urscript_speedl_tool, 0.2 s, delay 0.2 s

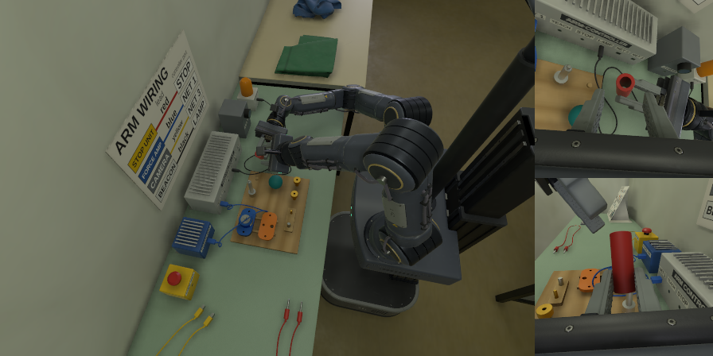R -89 826 608, -37 9 -93, -93 -13 36, 24. L -68 762 559, -51 70 51, 17 -50 85, 45. Base. Camera 982, -7 85 52, 100 8 0

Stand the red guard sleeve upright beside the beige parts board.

speedl(in_tool([0.000, 0.000, 0.000, 0.00, 0.00, 0.00]), a=5) # right
rq_move(255) # right
speedl(in_tool([0.004, 0.004, 0.078, 0.00, 0.00, 0.00]), a=5) # left
rq_move(165) # left
set_base([0.000, 0.000, 0.00])
